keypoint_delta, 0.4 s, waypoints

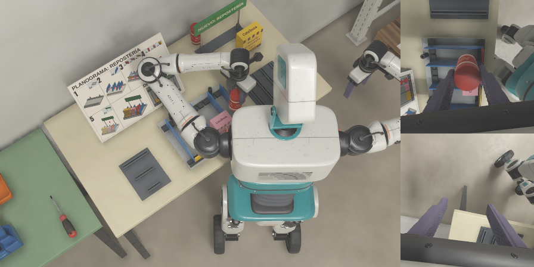R 554 1660 891, 0 100 0, -77 0 -64, 80. L 91 1604 834, 0 100 1, 70 1 -71, 49. Base. Camera 1852, -3 92 39, 100 3 0

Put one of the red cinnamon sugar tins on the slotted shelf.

R500500500 L499573495494499505516500499 B500500500
